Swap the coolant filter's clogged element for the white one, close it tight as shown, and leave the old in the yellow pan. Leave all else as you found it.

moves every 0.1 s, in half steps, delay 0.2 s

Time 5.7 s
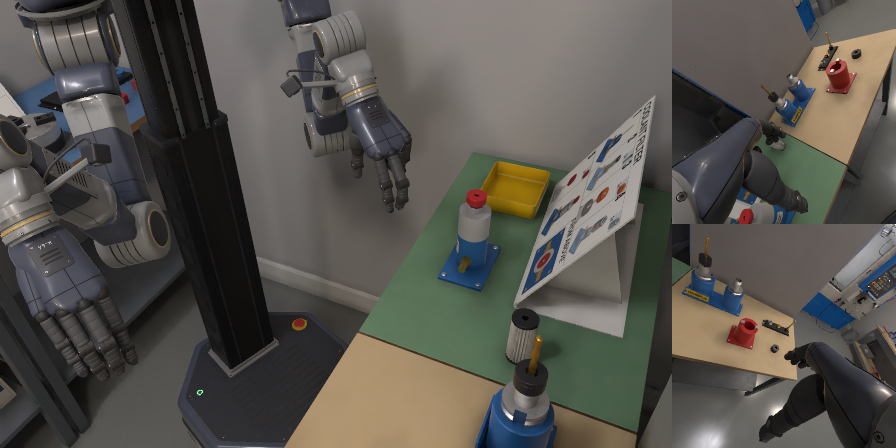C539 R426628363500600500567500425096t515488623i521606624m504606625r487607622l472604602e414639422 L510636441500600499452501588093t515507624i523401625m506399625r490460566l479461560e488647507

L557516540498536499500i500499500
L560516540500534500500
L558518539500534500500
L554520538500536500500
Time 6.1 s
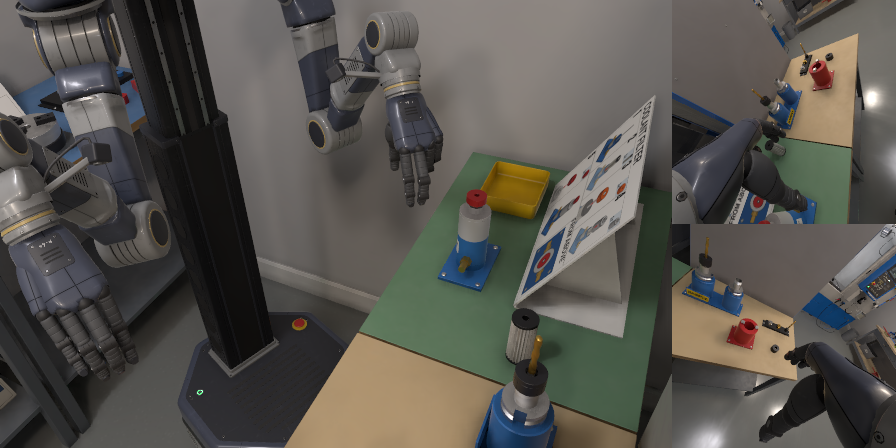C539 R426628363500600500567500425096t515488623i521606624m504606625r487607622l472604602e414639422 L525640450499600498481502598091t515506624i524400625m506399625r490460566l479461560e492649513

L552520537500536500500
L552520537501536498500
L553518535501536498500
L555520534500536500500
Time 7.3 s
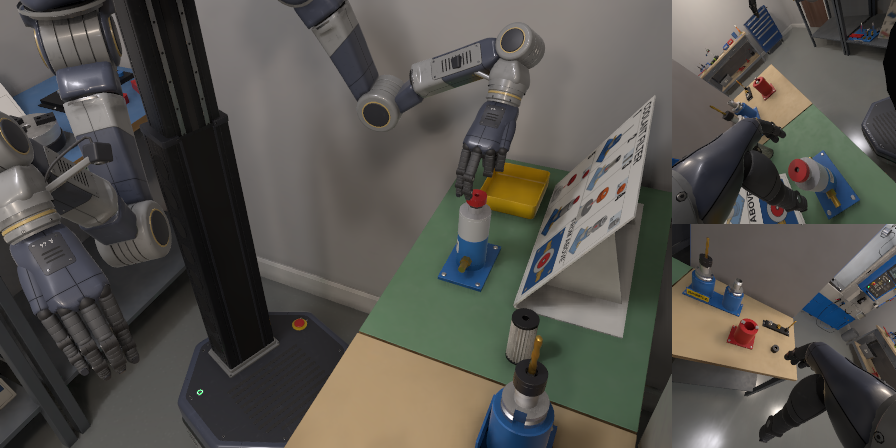C539 R426628363500600500567500425096t515488623i521606624m504606625r487607622l472604602e414639422 L557656472498600499556502583091t515506624i523400625m506399625r490460566l479461560e517641523

hold
hold
hold
hold
hold
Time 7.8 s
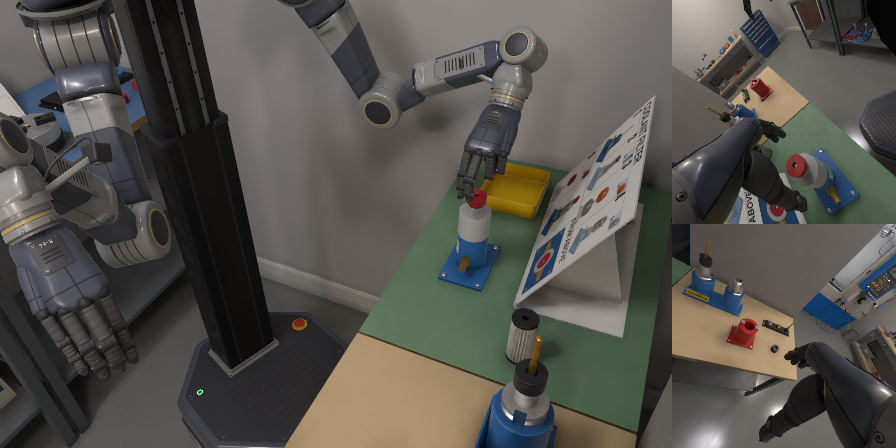C539 R426628363500600500567500425096t515488623i521606624m504606625r487607622l472604602e414639422 L557657472498600499556502583091t515506624i523400625m506399625r490460566l479461560e517641524

L496498502
hold
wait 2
L500516500t500491500i500509500m500508500
L500534497t500487500i500512500m500512500
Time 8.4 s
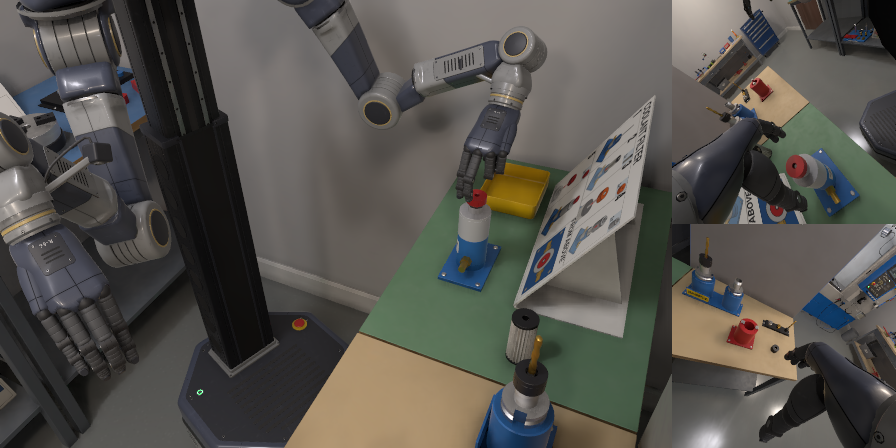C539 R426628363500600500567500425096t515488623i521606624m504606625r487607622l472604602e414639422 L557657472498600499556502583091t515506624i523400625m506399625r490460566l479461560e517641524

L498540499t500489500i500511500m500512500
L499534502t500489500i500511500m500512500
L500520503t500488500i500512500m500512500
L499506504501498498500t500489500i500512500m500512500
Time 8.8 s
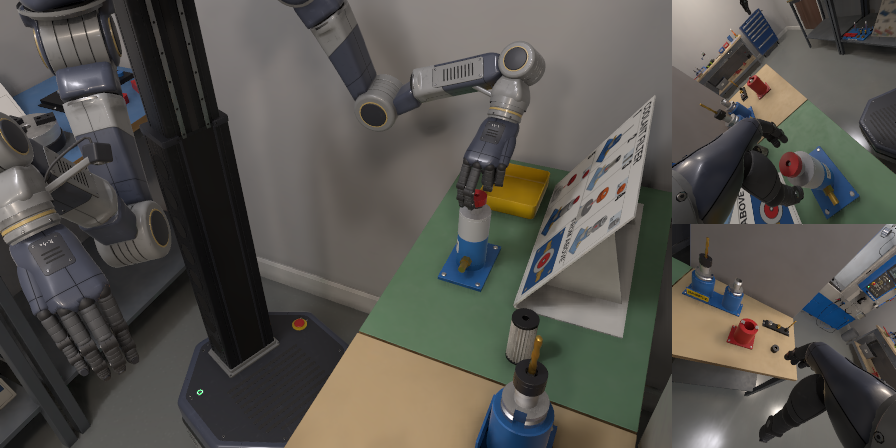C539 R426628363500600500567500425096t515488623i521606624m504606625r487607622l472604602e414639422 L557665471498600499556502583063t515492625i523415626m506414625r490460566l479461560e514643524

L498498503500496500500t500490500i500512500m500512500
L499498502500496500500t500491500i500512500m500512500
L499498502t500490500i500506500m500511500
L499498504500498500500t500496500i500502499m500501499
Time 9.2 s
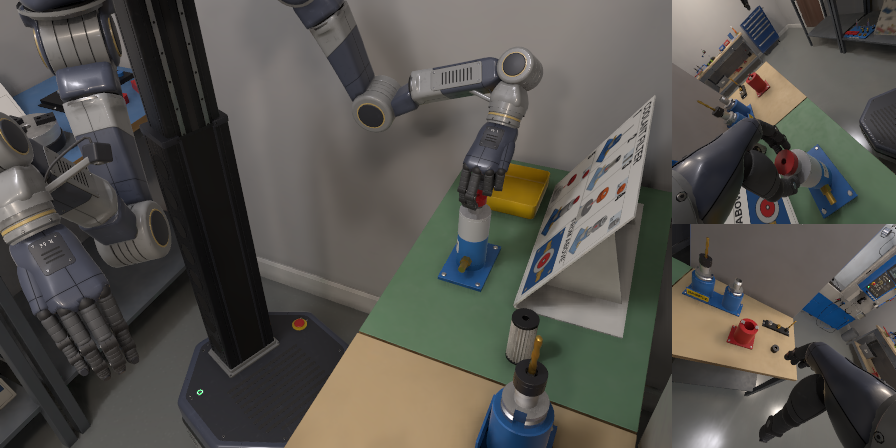C539 R426628363500600500567500425096t515488623i521606624m504606625r487607622l472604602e414639422 L557665471498600499554502584035t515479625i524429626m506428626r490460566l479461560e514643525

L501500506500496500500t501488497i499508498m500506497r500500498l500499499
L502500504500496500500t502475492i498515496m500514494r500500497l500500497
L500498503500496500500t504466486i497520494m500520492r500500497l501500497
L500498503500490500500t503468487r500500497l501500497
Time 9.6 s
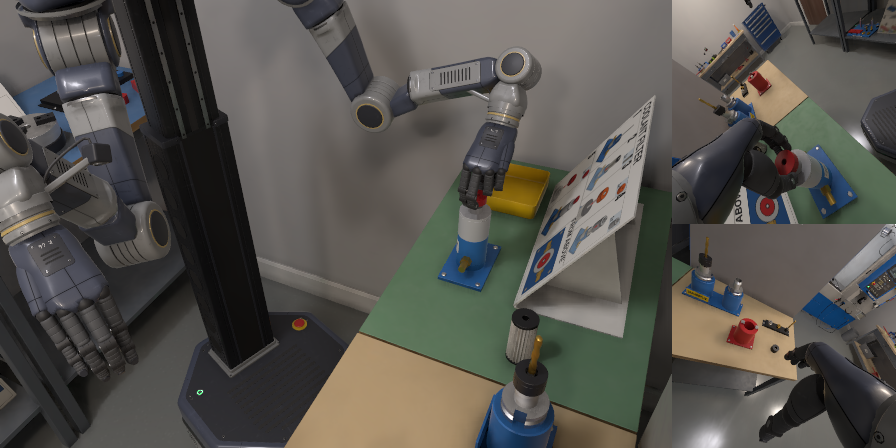C539 R426628363500600500567500425096t515488623i521606624m504606625r487607622l472604602e414639422 L557665471498600499553502585030t516475624i524431626m506429626r490460565l479461558e513643525

L500498503500458500500t503466486i497522493m499522491r500500497
L500498503501422498500r500500497l500500498
L502498501501406498500r500500497l500500498
L503498502501404498500
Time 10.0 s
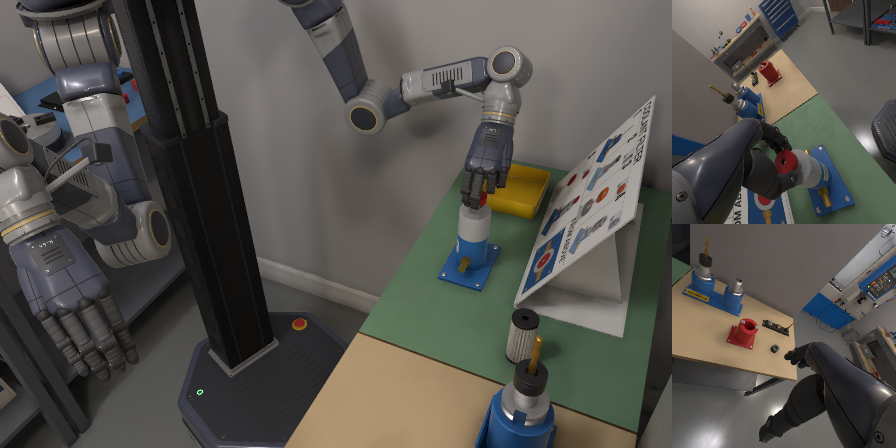C539 R426628363500600500567500425096t515488623i521606624m504606625r487607622l472604602e414639422 L557665471498600499523501597028t516474624i524432625m506429625r490460561l479461555e505647526

L502498504501404498500r500499497l500499498
L504500505500402497500t503467487i497520494m499521492l500499498
L503500507498402499500
L503500510500402500500t502468488i497519494m500520493r500499499l500499499
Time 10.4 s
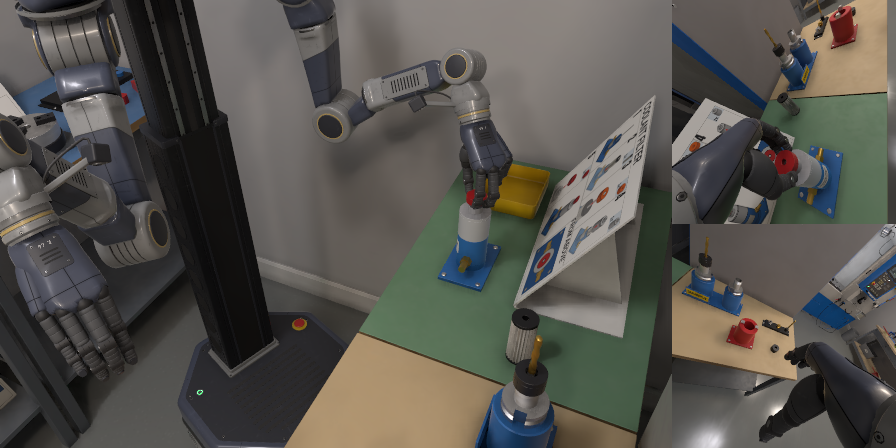C539 R426628363500600500567500425096t515488623i521606624m504606625r487607622l472604602e414639422 L557665470500600498452501588028t516475624i525433626m506430625r490459558l479460552e489651528

L503500510503404500500t502470489m500519493l500499499
L501500508503404500500t501471489i496518494r500499499l500499499
L500500510501402498500t501472490m499518493r499499499
L500500510502402501500m500518493r499499499
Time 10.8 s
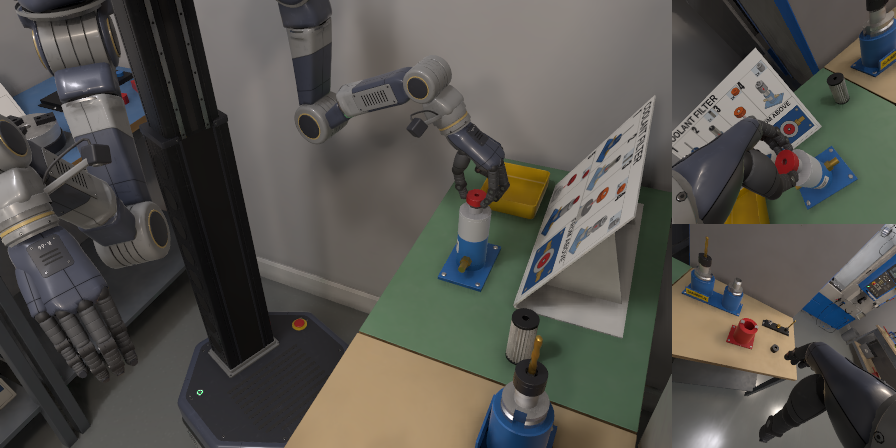C539 R426628362500600500567500425096t515488623i521606624m504606625r487607622l472604602e414639422 L557665470501600498406501534028t517475624i525432626m506430626r490459557l478459551e484652529

L499500512502402501500t500473490i497518494r500499499
L499500512502408501500
L496500512502442501500t499472490i497517495m500516494
Lt499469488i496517494m499517493
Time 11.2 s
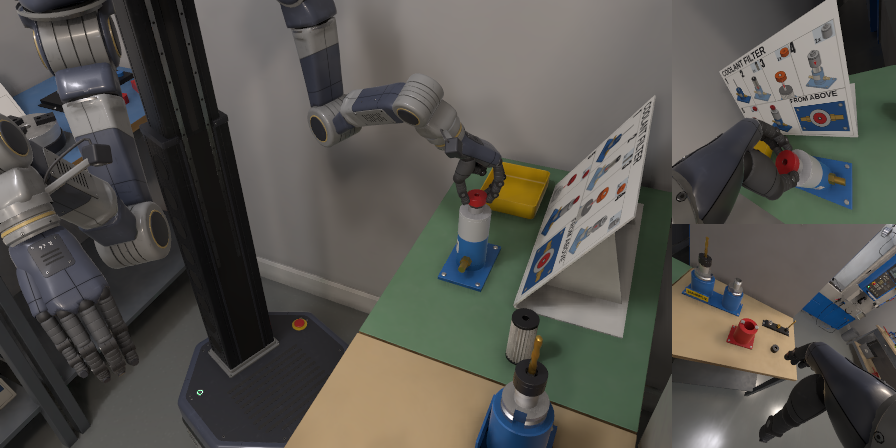C539 R426628362500600500567500425096t515488623i521606624m504606625r487607622l472604602e414639422 L558665470502600499404502471028t518475624i525433626m506431626r490458556l478458551e491651524

Lt500467488i496518494m499518493
hold
L499498504500500500500t499467487i496519494
hold
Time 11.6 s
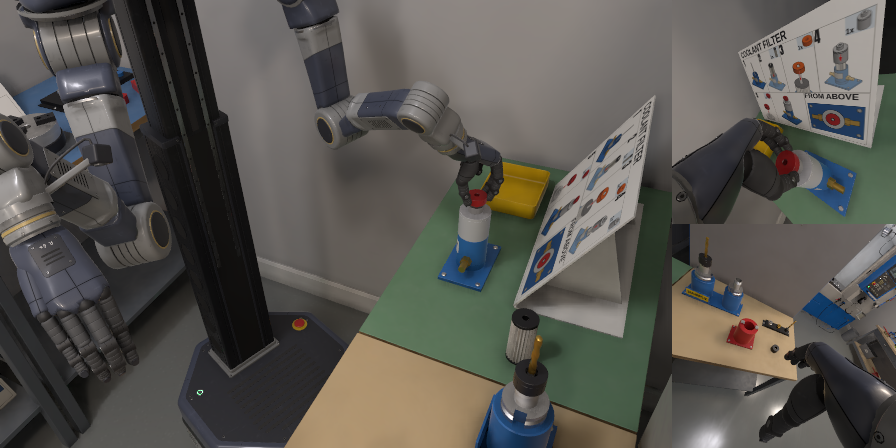C539 R426628362500600500567500425096t515488623i521606624m504606625r487607622l472604602e414639422 L558665470502600499410502456028t518476624i525433626m506431625r490457556l478458551e494650519

hold
hold
L499500502500500500500
hold
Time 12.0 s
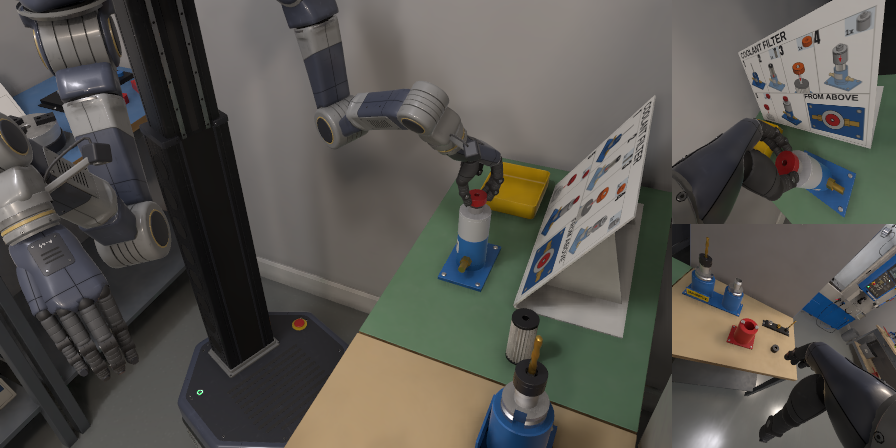C539 R426628363500600500567500425096t515488623i521606624m504606625r487607622l472604602e414639422 L558665470503600499410502456028t517476624i524433626m506431625r490457556l478458551e494649519

hold
L499498504
L499500502500500500500
hold
hold
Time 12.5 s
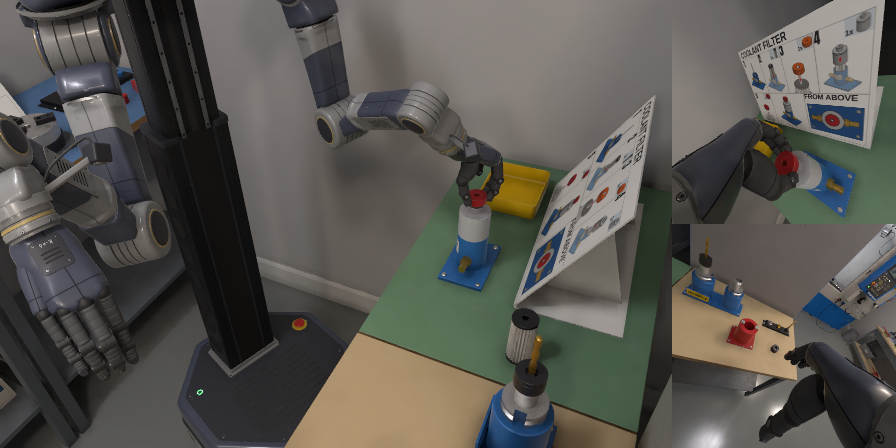C539 R426628363500600500567500425096t515488623i521606624m504606625r487607622l472604602e414639422 L558665470503600499410502456028t516476624i524434626m505431625r490457556l478458551e495649519

hold
hold
L497498508502502501500t500481495i499510498m500510497
L495498514503512502500t500498500i500501500m500501500
L495498514503546502500t500501500i500499500m500499500
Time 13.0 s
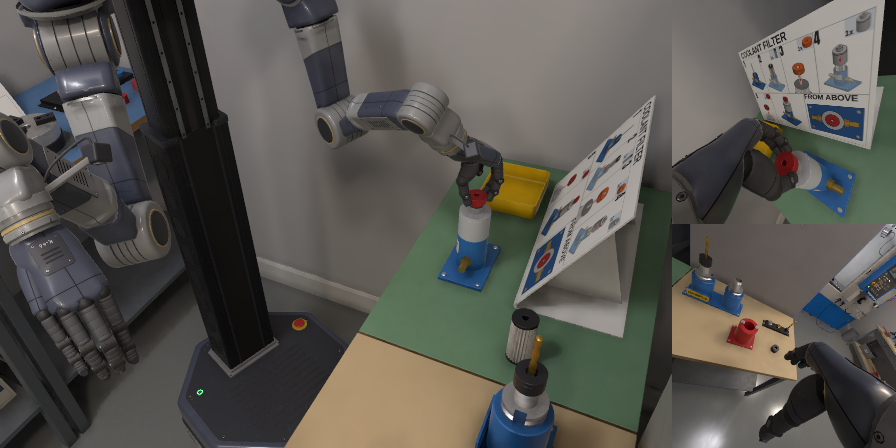C539 R426628363500600500567500425096t515488623i521606624m504606625r487607622l472604602e414639422 L558665470503600499410502456028t515476624i524434626m505431626r490457556l478458551e495649519

L495500511500580503500t498502500i499498500m500497500
L497500508499596502500t498503499i499498499m500496499
L498500503498600499500t499506499i499494499m500493499r500501502l500501501
L497500500498600499500t499506500i500492499r500501504l500501504
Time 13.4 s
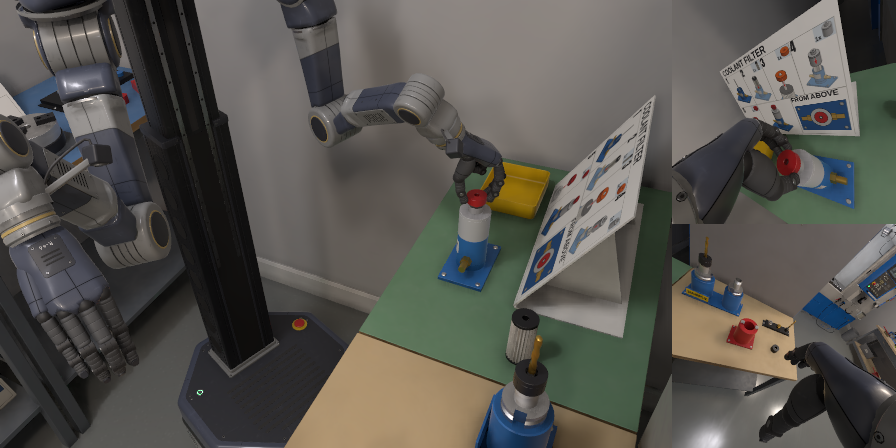C539 R426628362500600500567500425096t515488623i521606624m504606625r487607622l472604602e414639422 L558665471501600500401501488033t517478624i524430626m505429626r490457556l478458551e489651525

L500500500498598499500m501496500l500501503
L502500501498598499500i500497500r500501506l501501505
L500498503498600499500i500501500
L500496503497600500500t500499500r500501505l500500503
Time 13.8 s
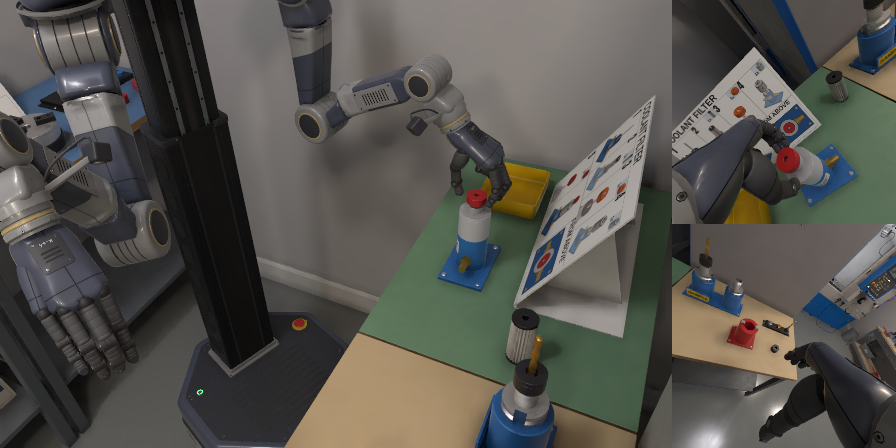C539 R426628363500600500567500425096t515488623i521606624m504606625r487607622l472604602e414639422 L557666471500600499426500567048t515485624i524421625m506422625r490459560l478460554e485652529

L500498503497598500500r500500502l500500502
L500498503497598500500r500500502
L502496501500598500500
L500496500500598500500l500500501
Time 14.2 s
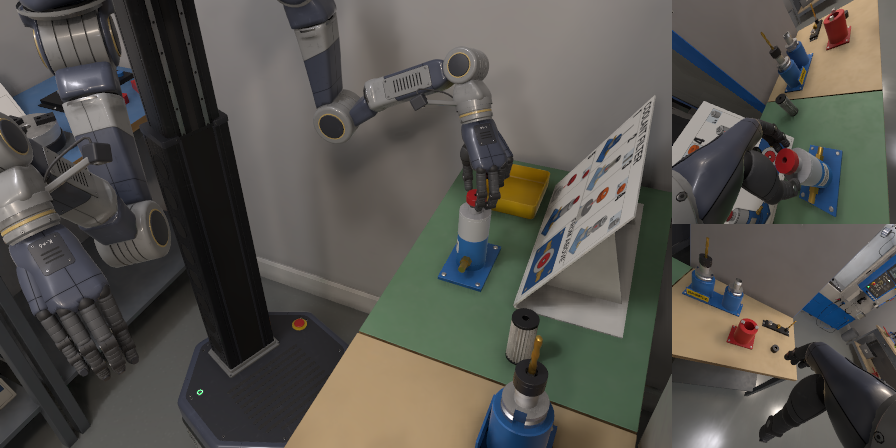C539 R426628363500600500567500425096t515488623i521606624m504606625r487607622l472604602e414639422 L557666471499600499492501600047t515484624i524422625m506422625r490460565l478460558e500649526

L499498502499596502500
L498498503500588500500
L499498502500578500500e570458505
L498498499500574500500l501501500e581448528
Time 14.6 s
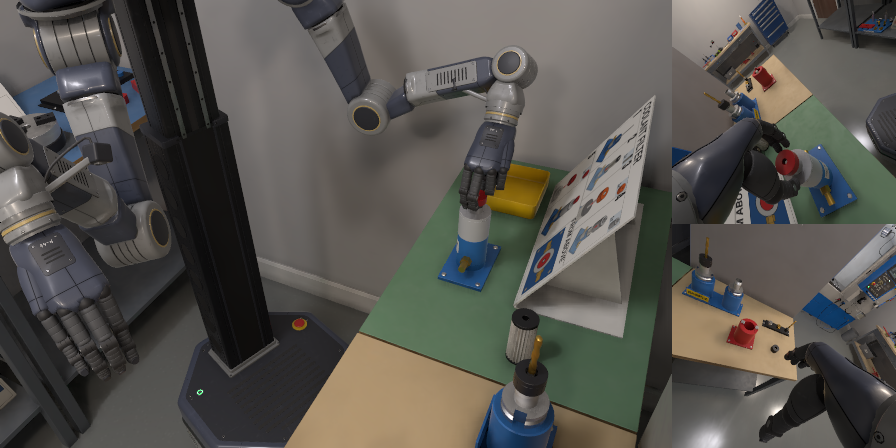C539 R426628363500600500567500425096t515488623i521606624m504606625r487607622l472604602e414639422 L557665471498600499562502578047t515484624i524422625m506422625r490460566l478460559e517641522

L500498503500578500500e587432532
L499500504499584502500e585420518
L499500504499588502500e577410498
L499500502500594500500e567406478
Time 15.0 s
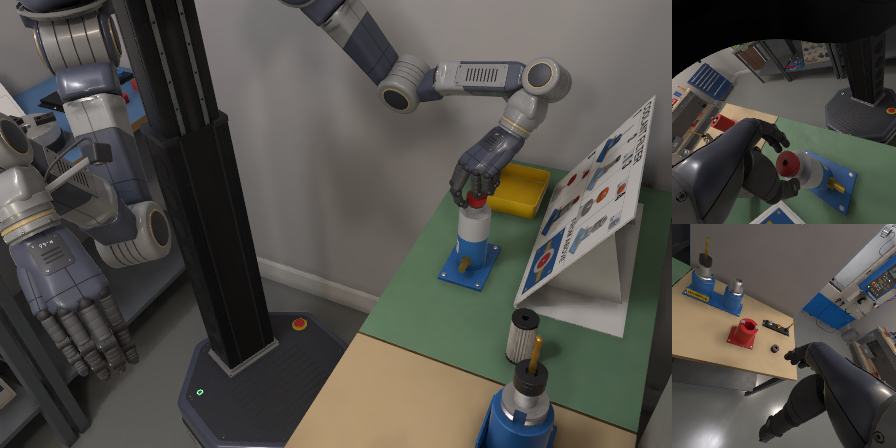C539 R426628363500600500567500425096t515488623i521606624m504606625r487607622l472604602e414639422 L557665472498600501596501528047t515484624i524422625m506422625r490460566l479461559e535627528

L497500500500598500500e553408464
L497500500500590500500e536424459
L497498500500554500500
L498498503499518502500
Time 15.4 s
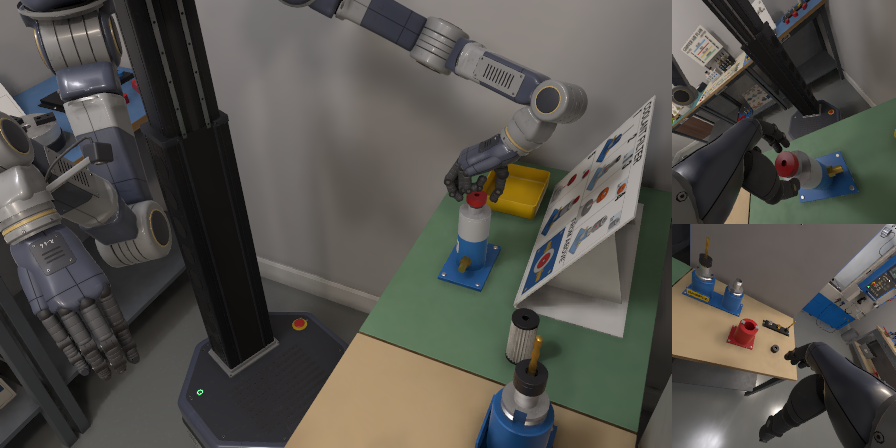C539 R426628363500600500567500425096t515488623i521606624m504606625r487607622l472604602e414639422 L558665472499600502591502458047t515484624i524422625m506422625r490460566l479461559e547608522

hold
L498500503500500500500
Lt500496500i500504500m500504500
L498500499500496500500t500488500i500512500m500512500e503490495
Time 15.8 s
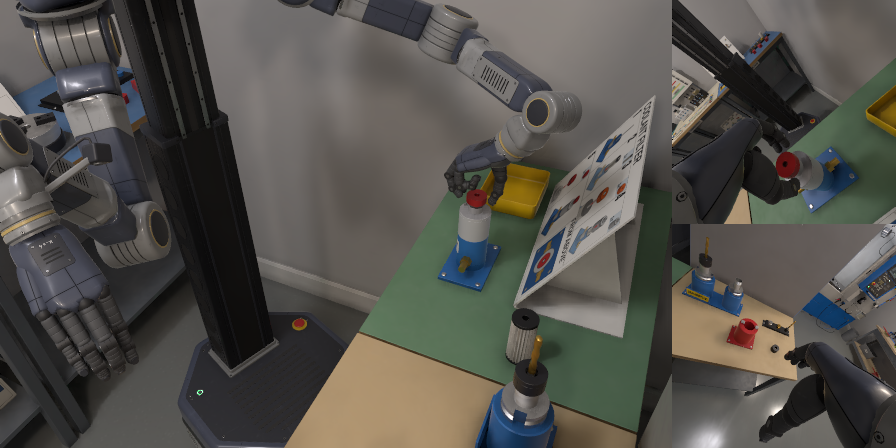C539 R426628363500600500567500425096t515488623i521606624m504606625r487607622l472604602e414639422 L558665472499600501583502444047t515484624i524422625m506422625r490460566l479461559e547607521

L500500497500486500500i500512500m500512500e504490498
L498500499500454500500t500501500i500502500m500501500
L496500502500420500500t500496499m500499499r500500499
L498500503500404500500t501487497i499502499m499503498r500500497l500500498e489532564
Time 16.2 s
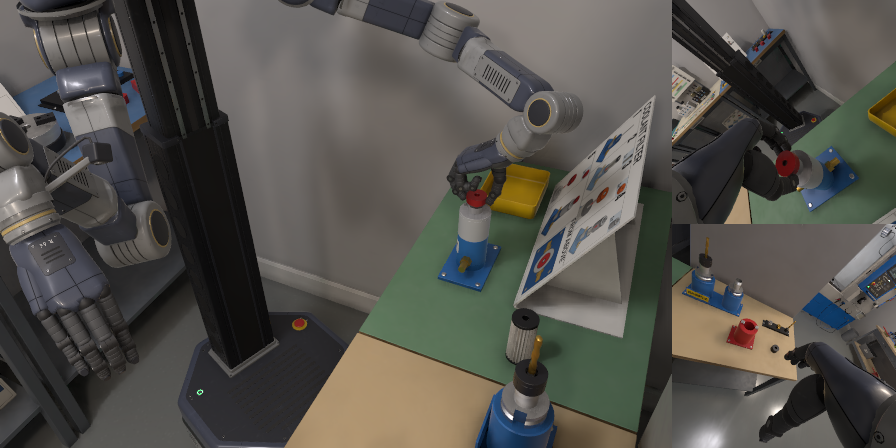C539 R426628363500600500567500425096t515488623i521606624m504606625r487607622l472604602e414639422 L558665471499600502585502448032t515478625i524431626m506430626r490460566l479461559e548606521

L500498503500402500500t502480495i499507498m499507497
L499498504500402500500r500500497l501500497
L498498503498402499500t504480495i499512497m500511497r500500497e461546580
L498496503498402499500l501499497
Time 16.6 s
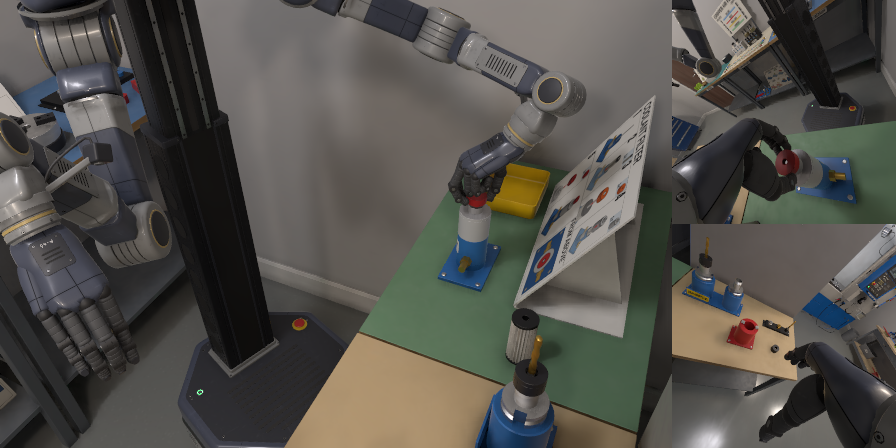C539 R426628363500600500567500425096t515488623i521606624m504606625r487607622l472604602e414639422 L557666471498600501598502522030t513475624i524430625m506430624r491460563l479461557e543616538

L498498503500402500500r499500497
L498498503500400500500l500500498e435550562
L496496502501400498500r500499497l500500498
L496498502501402498500
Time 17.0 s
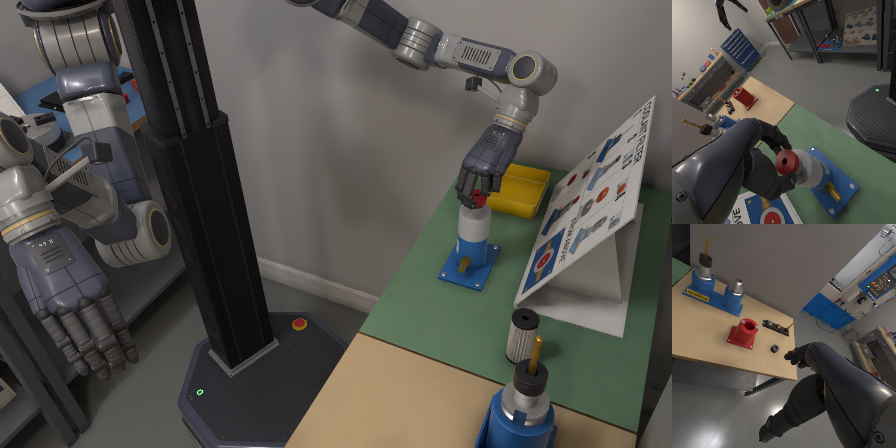C539 R426628363500600500567500425096t515488623i521606624m504606625r487607622l472604602e414639422 L557666471498600499556502583030t514475624i525430625m506431625r490460560l479460554e530627554

L496498502498402499500
L496498502501402498500r499499498l500499499
L497498500501402498500
L499498502501402498500
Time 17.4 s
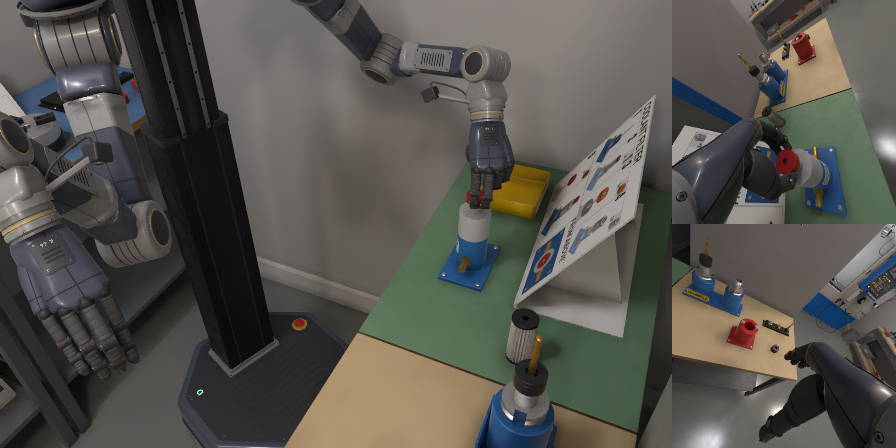C539 R426628363500600500567500425096t515488623i521606624m504606625r487607622l472604602e414639422 L557665471499600498483502599030t514475624i525430625m506430625r490459558l479460552e513638558

L499498502501402498500r500499499l500499499
L499498502501402498500e470526445
L499498502501402498500
L499498502503400500500
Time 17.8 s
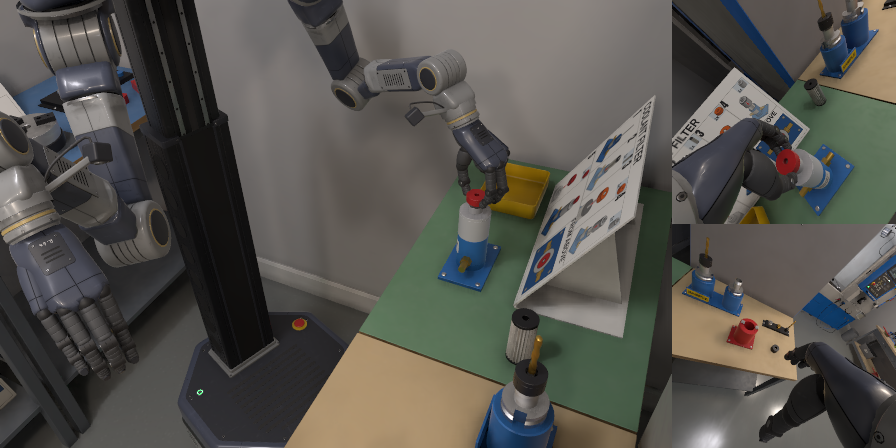C539 R426628363500600500567500425096t515488623i521606624m504606625r487607622l472604602e414639422 L557665471500600498426501568030t514476624i525431625m506431625r490458556l478459551e502646550

L498498503503400500500e556488444
L499498502501402498500
L500498503501408498500
L498498503501444498500
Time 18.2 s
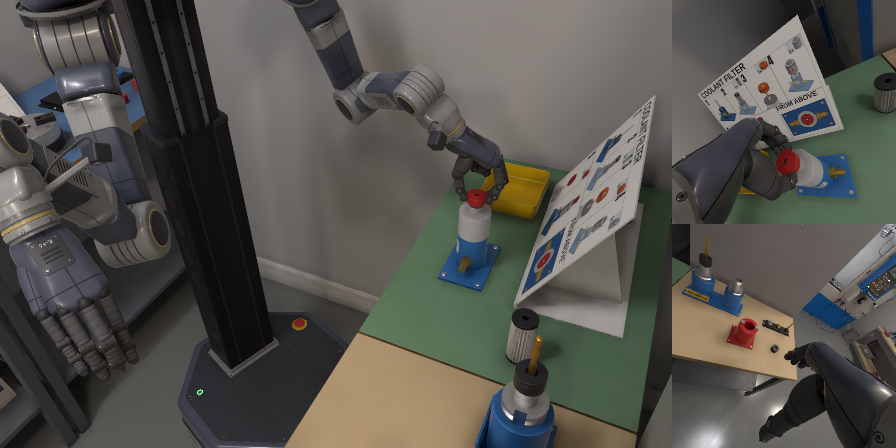C539 R426628363500600500567500425096t515488623i521606624m504606625r487607622l472604602e414639422 L558665471501600499401501489030t515476624i525431625m506431625r490458556l478459551e509645535

L499498502500480500500
hold
hold
hold
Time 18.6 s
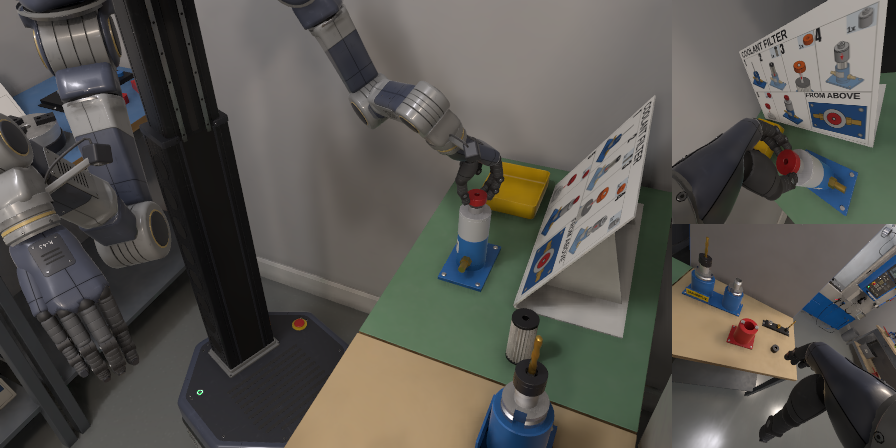C539 R426628363500600500567500425096t515488623i521606624m504606625r487607622l472604602e414639422 L558665471502600500411501455029t515476624i525431625m506432625r490458556l478459551e513644529

hold
L500498503500504500500t501490498i499505499m500504499
L499498504500514500500t501500500i500500501m500501500
L499498504500546500500t500501500i500498500m500498500e483506537
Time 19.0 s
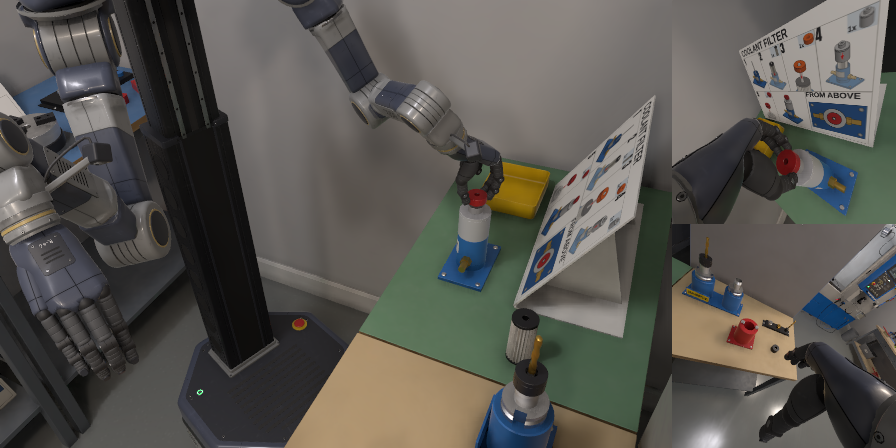C539 R426628363500600500567500425096t515488623i521606624m504606625r487607622l472604602e414639422 L558665471502600500410501456030t515476624i525431625m506431625r490458556l478459551e513644530

L499500502500580500500t499502500i500497500m500497500
L499500502500596500500t499503500i500496500m500496500e446516562
L499498502500600500500t499506500i500494500m500493500r500501502l500501501
L499498502498600499500i499495500r500503503l501503503e467504550
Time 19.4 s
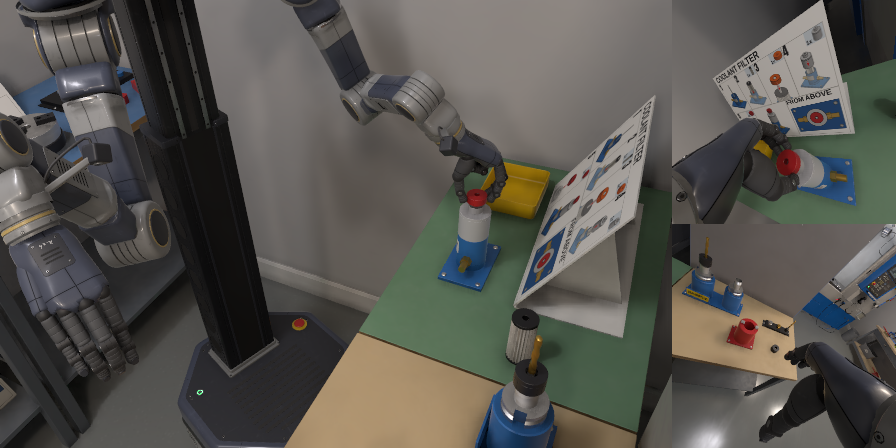C539 R426628363500600500567500425096t515488623i521606624m504606625r487607622l472604602e414639422 L558665471501600500400501507036t515479624i525427625m506428625r490458556l478459551e505647540

L497500500498598499500r500501506l501502505
L499500502498598499500t500501500r500501504
L499500502499598502500r500500503l500500502
L499498504499598502500r500500502l500500502e576446549
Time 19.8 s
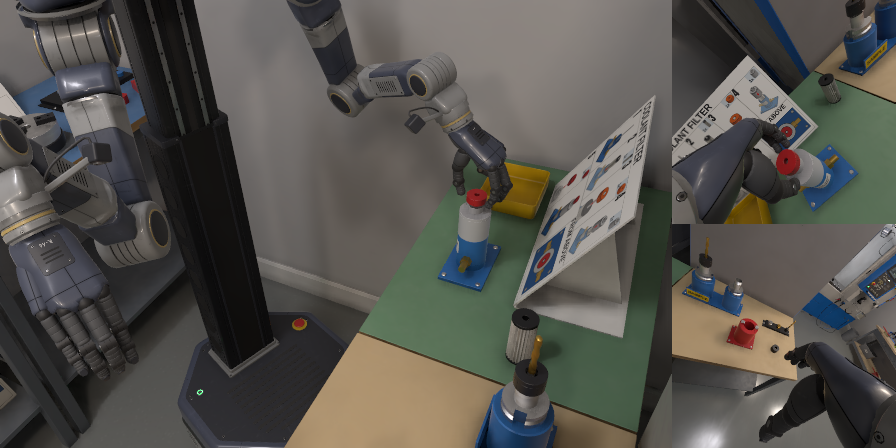C539 R426628363500600500567500425096t515488623i521606624m504606625r487607622l472604602e414639422 L557665470501600499433501574047t515484625i524423625m506423625r490460561l479461556e503645551

L500498503499598502500m501500500r500500502
L499500502499598502500r500500502l500500502
L498498499499600502500r500500502
L498496499499600502500r500500502l501500502
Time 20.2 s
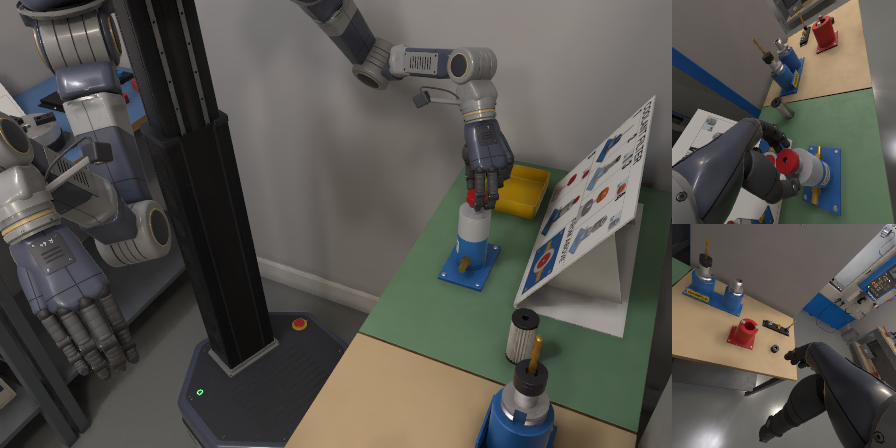C539 R426628363500600500567500425096t515488623i521606624m504606625r487607622l472604602e414639422 L557665471500600499502501600047t515484625i524422625m506423625r490460564l478461558e519633559

L497496500499598502500
L499496502499598502500r500500501
L499498502499598502500e565444428
L500498500500598500500
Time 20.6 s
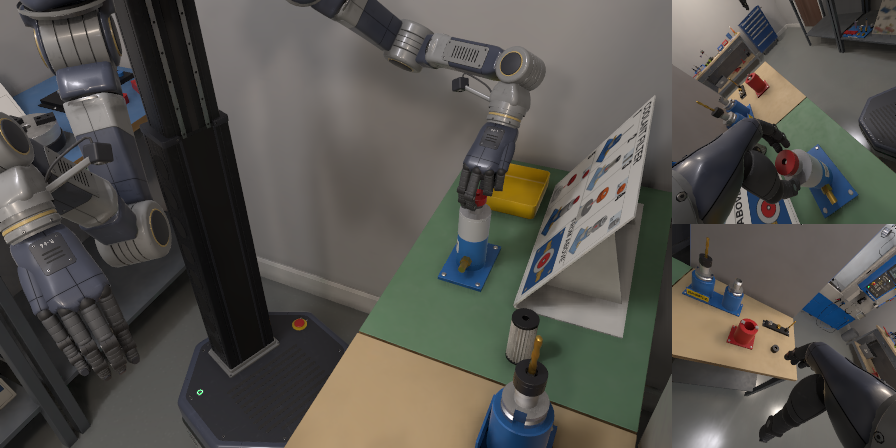C539 R426628363500600500567500425096t515488623i521606624m504606625r487607622l472604602e414639422 L557665471498600500570501571047t515484625i524422625m507423625r490460566l479461560e536622549

L500498500500598500500
L497498500500598500500e532454417
L497498500498598499500e529446425
L497498500498598499500e527432431
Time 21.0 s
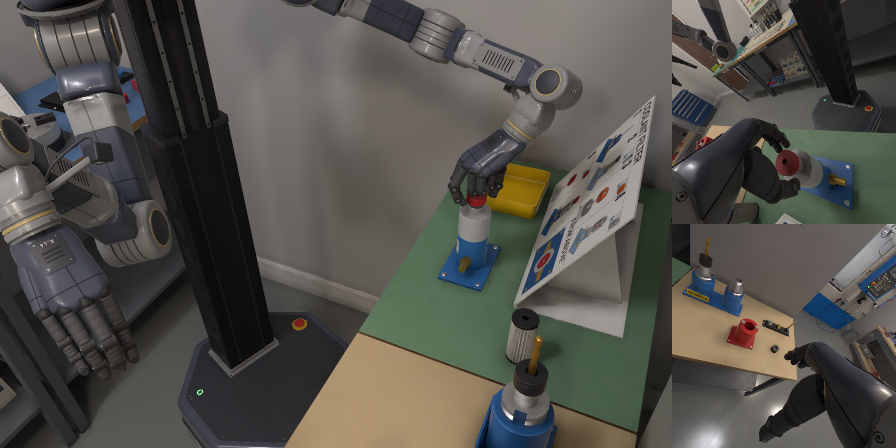C539 R426628363500600500567500425096t515488623i521606624m504606625r487607622l472604602e414639422 L557665471498600501599502513047t515484625i524422625m507423625r490460566l479461560e544614536

L497498500500590500500e518436437
L499498502500554500500
L499500502500518500500
hold
